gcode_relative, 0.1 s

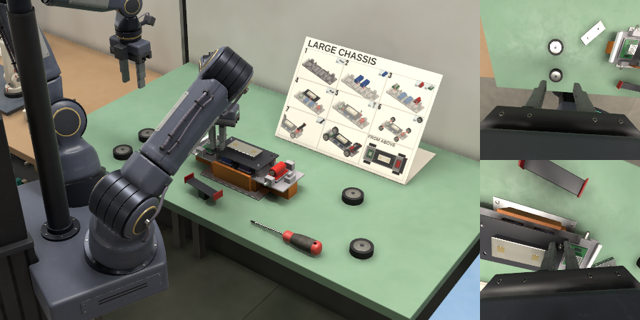R 442 104 89, 0 0 -100, -68 73 0, 14. L 310 330 217, 0 0 -100, 37 -93 0, 48. Base. Camera -327 -1349 1101, 42 73 -54, 86 -51 -1

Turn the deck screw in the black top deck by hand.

T1 G91 G1 X-1.0 Y-0.4 Z-0.4 A0.3 B-0.3 C0.3 S0.0
